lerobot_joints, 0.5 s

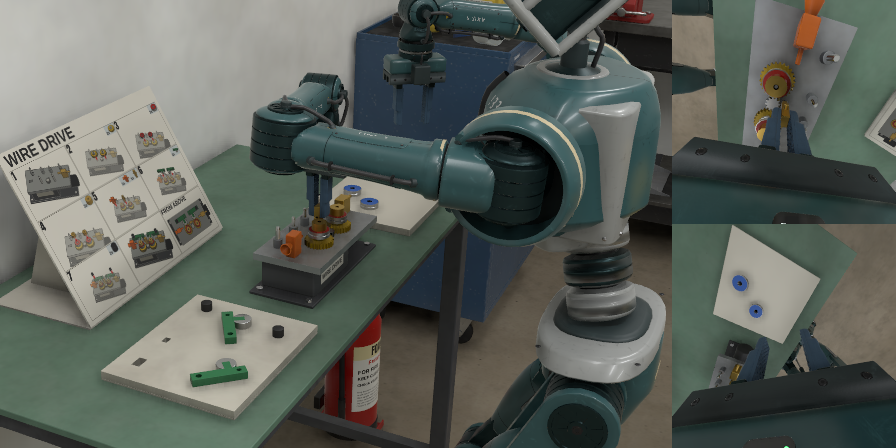R joints 106 73 -94 115 -80 99 -87, 387 -332 186, 0 0 -100, -77 -64 0, 45. L joints 94 11 -95 90 -86 85 -11, 436 -23 102, 0 0 -100, 100 0 0, 10. Torso joints 404. Base. Camera -234 1415 791, 37 -83 -41, -91 -42 3
{"right_j1.pos": 106.4, "right_j2.pos": 72.8, "right_j3.pos": -93.5, "right_j4.pos": 115.0, "right_j5.pos": -80.2, "right_j6.pos": 98.8, "right_j7.pos": -86.9, "right_grip.pos": 40, "left_j1.pos": 93.8, "left_j2.pos": 10.7, "left_j3.pos": -95.3, "left_j4.pos": 89.6, "left_j5.pos": -86.1, "left_j6.pos": 85.4, "left_j7.pos": -11.2, "left_grip.pos": 9, "t1.pos": 404.5, "forward.pos": 0.0, "left.pos": 0.0, "turn_left.pos": 0.0}

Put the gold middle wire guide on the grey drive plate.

{"right_j1.pos": 106.4, "right_j2.pos": 72.8, "right_j3.pos": -93.5, "right_j4.pos": 115.0, "right_j5.pos": -80.2, "right_j6.pos": 98.8, "right_j7.pos": -86.9, "right_grip.pos": 40, "left_j1.pos": 93.3, "left_j2.pos": 10.7, "left_j3.pos": -95.7, "left_j4.pos": 89.6, "left_j5.pos": -86.6, "left_j6.pos": 84.9, "left_j7.pos": -11.2, "left_grip.pos": 0, "t1.pos": 404.5, "forward.pos": 0.0, "left.pos": 0.0, "turn_left.pos": 0.0}
